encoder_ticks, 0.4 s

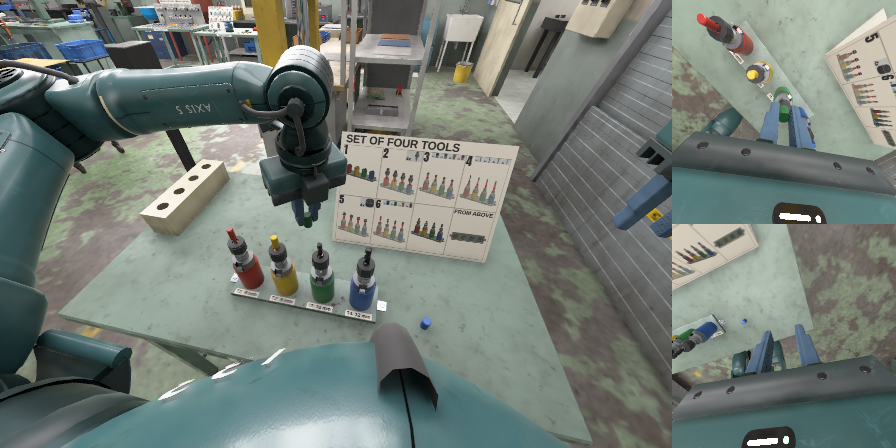R joints 114 67 -90 109 -74 108 -129, 393 -323 1103, 0 -1 -100, -12 -99 1, 31. L joints 99 37 -85 119 -86 101 -58, 387 127 1031, 12 10 -99, 64 -77 -1, 14. Torso joints 386. Base. Head 12 46. Camera 108 16 1315, 68 14 -72, 21 -98 0
3343,2813,1020,3289,1208,3272,582,31,3176,2469,1080,3401,1071,3192,1385,14,386,0,0,2048,2184,2570

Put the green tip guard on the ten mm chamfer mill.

3343,2813,1021,3289,1209,3272,582,31,3166,2426,1076,3410,1067,3183,1436,7,386,0,0,2048,2183,2569
